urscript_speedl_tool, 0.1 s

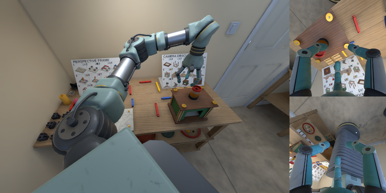R 509 283 -207, -19 96 22, -77 0 -64, 49, tips 0 -33 147, 28 16 147, -28 16 146. L 233 323 449, 0 100 0, -100 0 -9, 61, tips 0 38 146, 34 -20 147, -34 -19 147. Base. Head 50 45. Camera 606, 0 71 71, 100 0 0

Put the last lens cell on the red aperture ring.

speedl(in_tool([0.008, -0.002, 0.002, 0.00, 0.00, 0.00]), a=5) # right
rq_move(166) # right
set_thumb([0.000, 0.000, 0.000]) # right
set_index([0.000, 0.000, 0.000]) # right
set_middle([0.000, 0.000, 0.000]) # right
speedl(in_tool([0.005, -0.006, 0.000, 0.00, 0.00, 0.00]), a=5) # left
rq_move(144) # left
set_thumb([0.000, 0.000, 0.000]) # left
set_index([0.000, 0.000, 0.000]) # left
set_middle([0.000, 0.000, 0.000]) # left
set_base([-0.160, 0.228, -0.11])
set_head([0.00, 0.00])
